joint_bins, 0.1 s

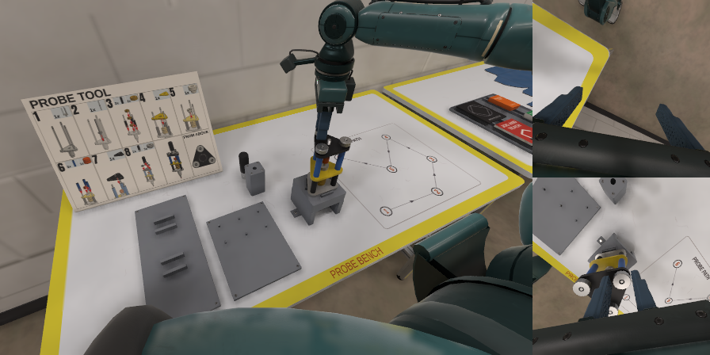R joints 113 62 -112 98 100 -87 155, 463 -346 1038, 0 0 -100, 86 -52 0, 30. L joints 93 96 -99 136 -94 86 -123, 278 360 967, 0 -1 -100, -29 96 0, 110. Torso joints 427. Base. Head -26 46. Camera 102 -35 1356, 63 -30 -72, -43 -90 0

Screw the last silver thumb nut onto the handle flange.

126 129 131 128 127 127 97 70 128 128 128 128 128 128 128 255 128 128 128 128 128 128
